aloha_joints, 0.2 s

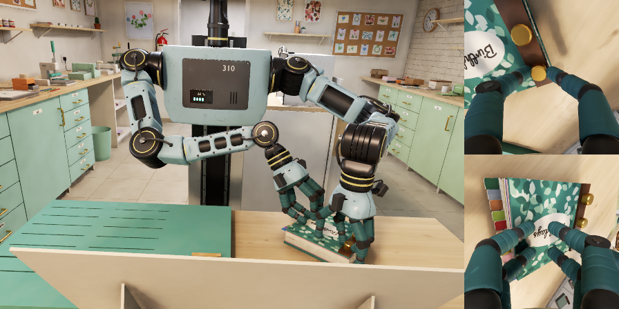R joints 44 -10 -76 88 20 -72 33, 390 248 59, 39 51 -76, 46 61 64, 14, tips 19 -15 131, 19 15 131, -19 15 131, -19 -15 131. L joints 56 50 -57 90 -111 96 60, 509 289 57, 0 0 -100, 89 45 0, 15, tips 19 12 132, 19 -19 134, -19 -56 131, -19 56 131. Torso joints 684. Base. Camera 1062 40 441, -94 2 -33, 0 100 4
[0.984, 0.876, -0.995, 1.576, -1.936, 1.670, 1.042, 0.13, 0.019, 0.012, 0.132, 0.019, -0.019, 0.134, -0.019, -0.056, 0.131, -0.019, 0.056, 0.131, 0.760, -0.179, -1.318, 1.535, 0.348, -1.248, 0.573, 0.13, 0.019, -0.015, 0.131, 0.019, 0.015, 0.131, -0.019, 0.015, 0.131, -0.019, -0.015, 0.131, 0.684, 0.000, 0.000, 0.000]

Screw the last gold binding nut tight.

[0.984, 0.874, -0.996, 1.572, -1.938, 1.667, 1.039, 0.20, 0.019, 0.022, 0.130, 0.019, -0.026, 0.134, -0.019, -0.056, 0.131, -0.019, 0.056, 0.131, 0.753, -0.179, -1.326, 1.509, 0.345, -1.229, 0.571, 0.24, 0.018, -0.029, 0.134, 0.019, 0.015, 0.131, -0.019, 0.014, 0.131, -0.019, -0.035, 0.135, 0.683, 0.000, 0.000, 0.000]
